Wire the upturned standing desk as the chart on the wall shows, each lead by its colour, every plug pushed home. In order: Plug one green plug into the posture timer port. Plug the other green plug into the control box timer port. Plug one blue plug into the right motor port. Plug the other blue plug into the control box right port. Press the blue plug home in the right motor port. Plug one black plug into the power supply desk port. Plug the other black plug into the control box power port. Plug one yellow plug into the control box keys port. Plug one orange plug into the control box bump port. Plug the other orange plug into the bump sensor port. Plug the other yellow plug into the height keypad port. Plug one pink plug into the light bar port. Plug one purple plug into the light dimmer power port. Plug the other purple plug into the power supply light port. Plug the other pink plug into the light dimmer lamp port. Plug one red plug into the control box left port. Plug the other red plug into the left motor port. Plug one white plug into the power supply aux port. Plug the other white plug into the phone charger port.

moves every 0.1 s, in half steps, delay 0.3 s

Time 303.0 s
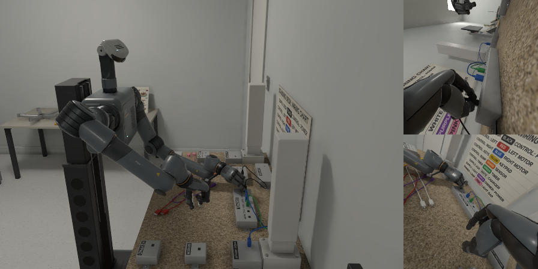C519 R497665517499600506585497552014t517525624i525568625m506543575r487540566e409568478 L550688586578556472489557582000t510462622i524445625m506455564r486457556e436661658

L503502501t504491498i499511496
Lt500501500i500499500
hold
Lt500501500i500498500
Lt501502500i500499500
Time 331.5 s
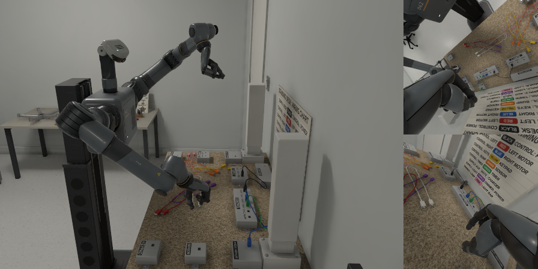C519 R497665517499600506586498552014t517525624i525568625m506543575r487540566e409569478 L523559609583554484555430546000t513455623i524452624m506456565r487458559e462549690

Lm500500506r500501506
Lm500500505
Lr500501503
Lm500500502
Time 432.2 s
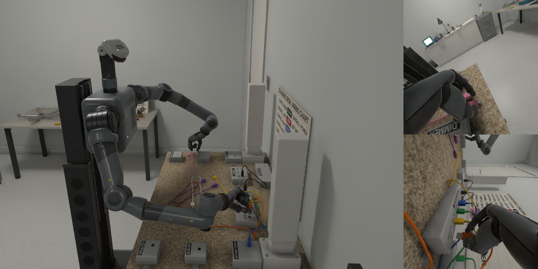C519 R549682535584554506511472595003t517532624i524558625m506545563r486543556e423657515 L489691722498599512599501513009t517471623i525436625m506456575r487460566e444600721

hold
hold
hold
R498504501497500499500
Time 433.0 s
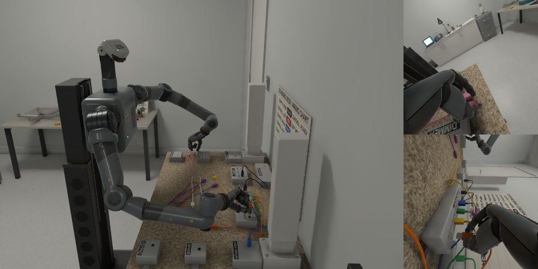C519 R549682535584554506511473596003t517532624i524558625m506545563r486543556e423657515 L489691722498599512599501513009t517471623i525436625m506456575r487460566e444600721

R500506500
hold
R500500500498502501500
hold
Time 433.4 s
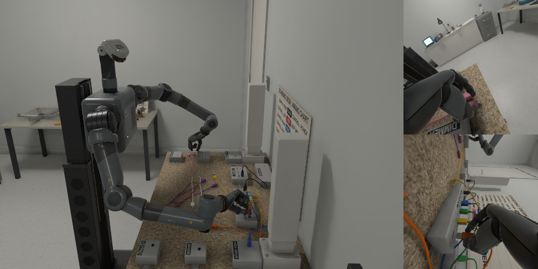C519 R549684535585552505511474596003t517532624i524558625m506545563r486543556e422658517 L489691722498599512599501513009t517471623i525436625m506456575r487460566e444600721

R500500500500500500500
hold
hold
hold
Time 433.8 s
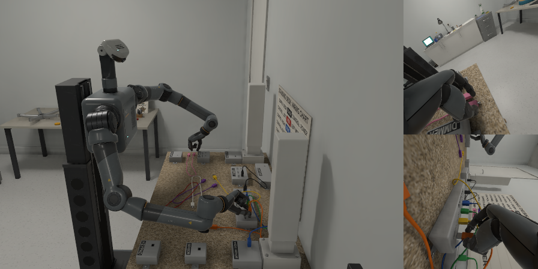C519 R549684535585552504511475596003t517532624i524558625m506545563r486543556e422658517 L489691722498599512599501513009t517471623i525436625m506456575r487460566e444600721

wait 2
R500500500500502500500
R500502500e499506509
R498504501
R498506501
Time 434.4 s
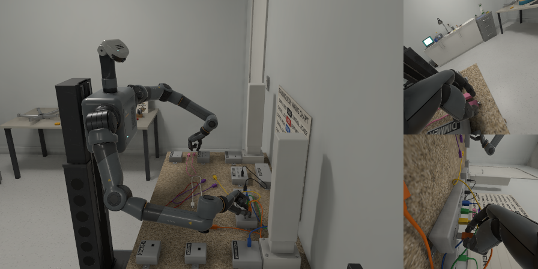C519 R549684535585552504511474596003t517532624i524558625m506545563r486543556e422658517 L489691722498599512599501513009t517471623i525436625m506456575r487460566e444600721

R499504498
R501504497
hold
R500500500
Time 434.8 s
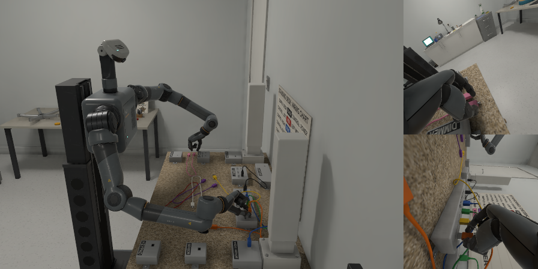C519 R549685535585552503512474596003t517532624i524558625m506545563r486543556e422659518 L489691722498599512599501513009t517471623i525436625m506456575r487460566e444601721

hold
Rt503511497i499488496
R499504498t504515495i499485494
R501506497t504516495i499484493
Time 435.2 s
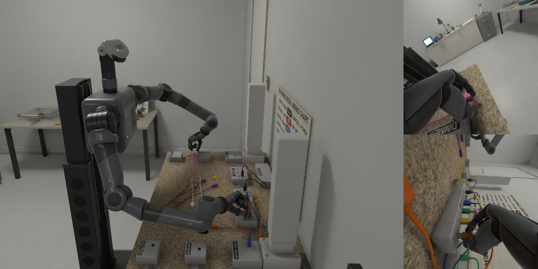C519 R549686535586552503512474596003t517532624i524558625m506545563r486543556e422659518 L489691722498599512599501513009t517471623i525436625m506456575r487460566e444601721

R501508497t503516495
R501508497t503519494i498481492
R500510496t504522492i498478490
R502512495t505525491i498475488
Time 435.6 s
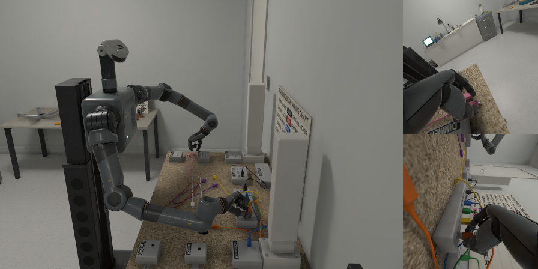C519 R549686535586552503512474596003t518532624i524558625m506545563r486543556e422659518 L489691722498599512599501513009t517471623i525436625m506456575r487460566e444601721

R502514495t506527489i498471485
R502514495t506530487i498469483
R502514493t506531486i497467481
R502516493t507530486
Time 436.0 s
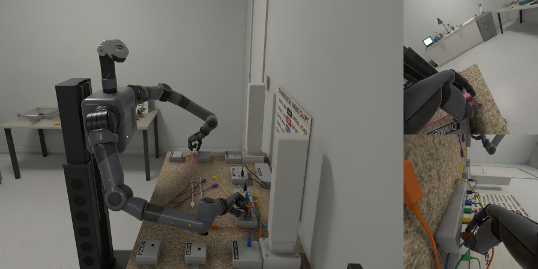C519 R549687535586551504511474596001t517534623i525558625m506545563r486543556e422659519 L489691722498599512599501513009t517471623i525436625m506456575r487460566e444601721

R501518491i498467482
R501520491
R501522491
R503522492
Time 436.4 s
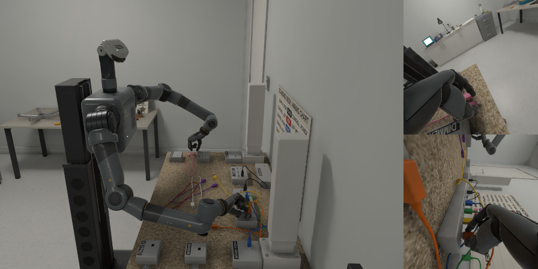C519 R549688535586551504511474596000t516535623i525559625m506545563r486543556e423659519 L489691722498599512599501513009t517471623i525436625m506456575r487460566e444601721

R503522492
hold
hold
Rt509528488i498466481
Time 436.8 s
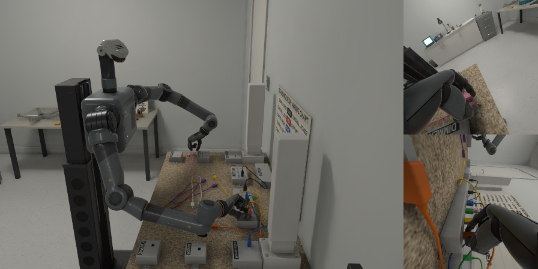C519 R549689535586551504511474596000t515536622i525559625m506545563r486543556e423659520 L488691722498599512599501513009t517471623i525436625m506456575r487460566e444601721

hold
R502512493
R502508495
R502506495
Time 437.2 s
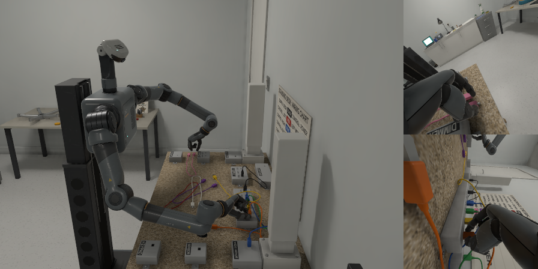C519 R549689535586551504511474596000t516535623i525559625m506545563r486543556e423659520 L489691722498599512599501513009t517471623i525436625m506456575r487460566e444601721

R500504496
hold
hold
R500502496t506522491i498473487
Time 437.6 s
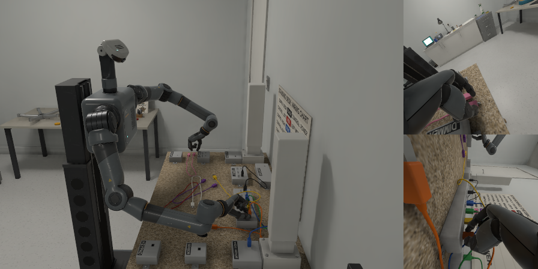C519 R549689535586551504511474596001t517535623i525559625m506545563r486543556e423659519 L489691722498599512599501513009t517471623i525436625m506456575r487460566e444601721

Rt502508498i499490497
R499500496t500499500i500501500
Rt500499500i500501500
R501502497t500498500i500501500
Rt500498500i500501500
Rt500496500i500502499
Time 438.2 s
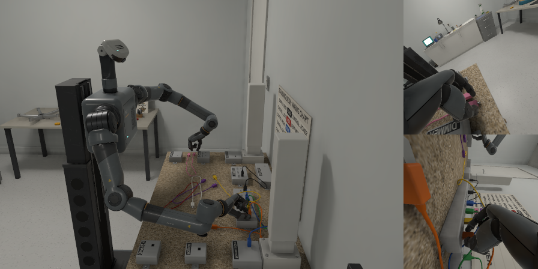C519 R549689534586552503512474596003t516533623i525562626m506545563r486543556e422659519 L489691722498599512599501513009t517471623i525436625m506456575r487460566e444601721

Ri500502499
Ri500502499
R492496501i500501500
R479492502m500499502r500499502
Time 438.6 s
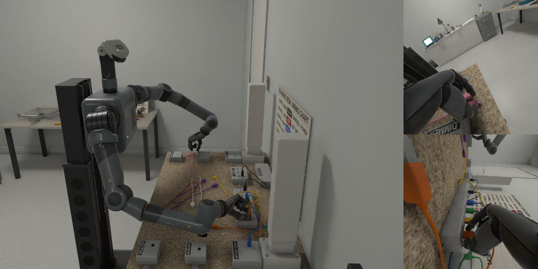C519 R549689534585552503512474596007t516530623i525564625m506545563r486543556e422659519 L489691722498599512599501513009t517471623i525436625m506456575r487460566e444601721

R462488502i500499500m500500506r500498506
R442484501m500501507r500497507
R431476499m500500506r500498506
R425464499i500499500m500500505r500500504
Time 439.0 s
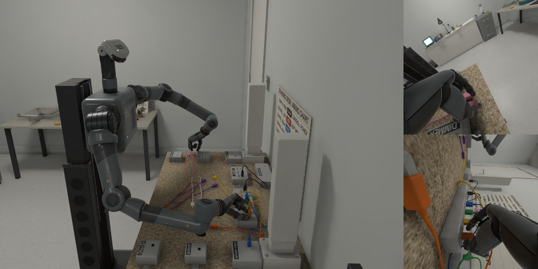C519 R546688534585552503512474596009t516529623i525565625m506544564r487542557e420660519 L489691722498599512599501513009t517471623i525436625m506456575r487460566e444601721

R437464498m500499504r500500503e437498492
R468480500
hold
Rm500500501
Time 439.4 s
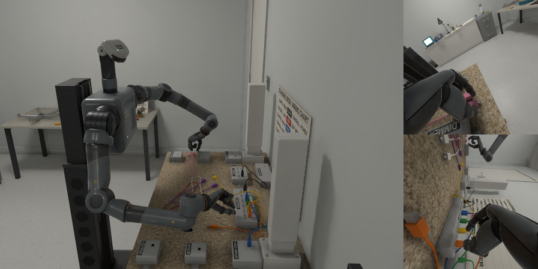C519 R531682534585552503512475596008t516529623i525564625m506544573r487540565e406660515 L489691722498599512599501513009t517471623i525436625m506456575r487460566e444601721

hold
hold
R480482497500500511500t500498500i500502500
R464468497500500523500
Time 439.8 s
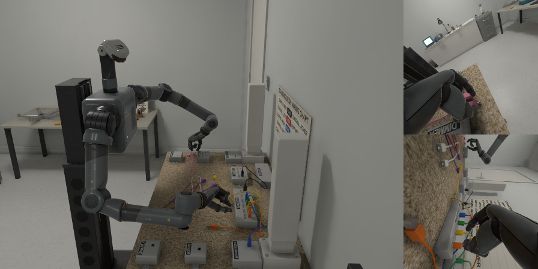C519 R529680535585552503512474596008t516529623i525564625m506544575r487540566e402660515 L489691722498599512599501513009t517471623i525436625m506456575r487460566e444601721

R466472496501500530500i500501500
R480482497500500534500
R490488497500500534500
R494490496500500534500
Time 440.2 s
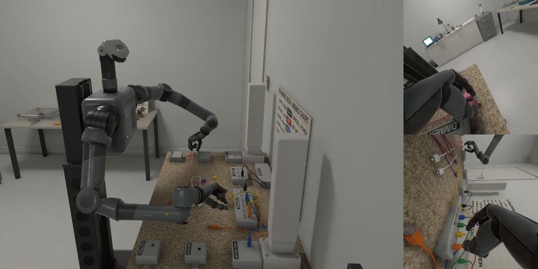C519 R524676534579561503515476596010t516528623i525565625m506544575r487540566e399657510 L489691722498599512599501513009t517471623i525436625m506456575r487460566e444600721

R494492496501500536500
R494494496501500536500
R496496495501500536500
R499498496502500533500
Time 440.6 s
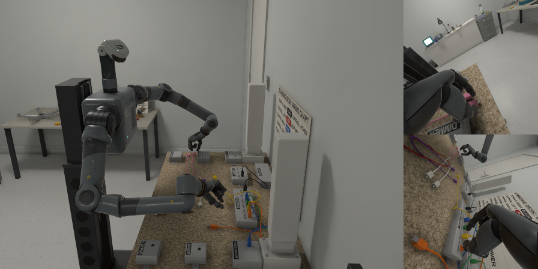C519 R521674534564577503520479596011t516527623i525565625m506544575r487540566e403649498 L489691722498599512599501513009t517471623i525436625m506456575r487460566e444601721

R500500496502500533500
R500498496500500534500
R500498496501500536500
R500502496501500536500
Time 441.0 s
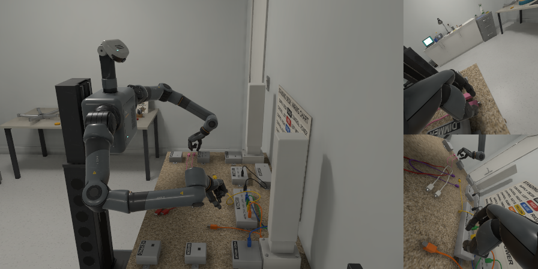C519 R519674533542591504525484596011t516527623i525565625m506544575r487540566e412643492 L489691722498599512599501513009t517471623i525436625m506456575r487460566e444600721

R500504496502500533500
R500506494502500533500
R500506494500502534500
R502508495500502534500
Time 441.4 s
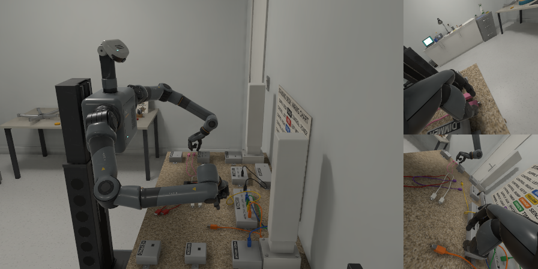C519 R518674532514599505529491595011t516527623i525565625m506544575r487540566e423638491 L489691722498599512599501513009t517471623i525436625m506456575r487460566e444600721

R500510496502500533500
R500512496502500533500
R500514496502502533500
R500518496500502534500
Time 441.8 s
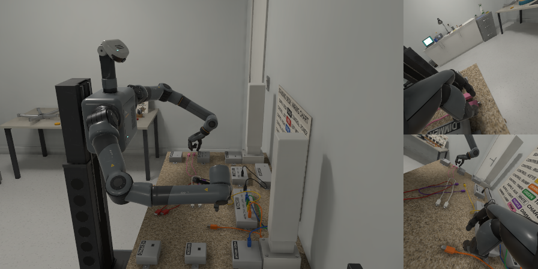C519 R517676530489599507531497595011t516527623i525565625m506544575r487540566e433634492 L489691722498599512599501513009t517471623i525436625m506456575r487460566e444600721

R500524494500502534500
R499530492502502533500
R496544491502500527500
R495556491500500517500
